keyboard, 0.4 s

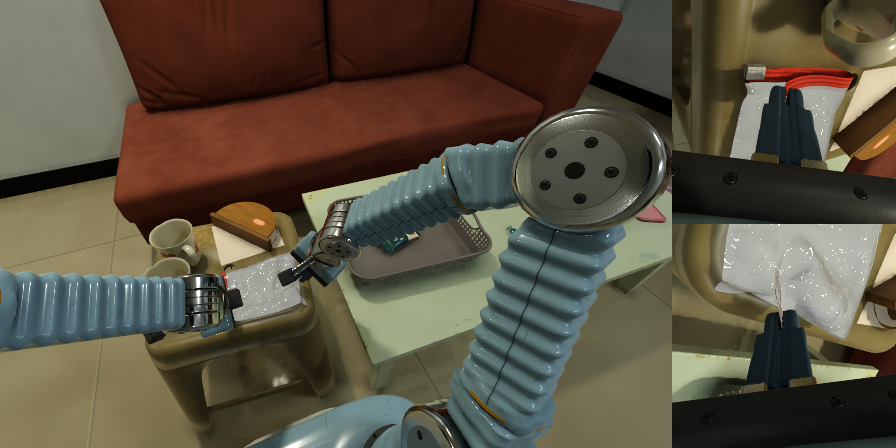R -70 569 412, -37 89 27, -72 -46 52, 2. L -225 571 333, -14 87 48, -31 -50 81, 1. Camera 1061, 0 71 71, 100 0 0

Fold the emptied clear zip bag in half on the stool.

R> d6 f9 s22 x1 L> f8 s7 x1
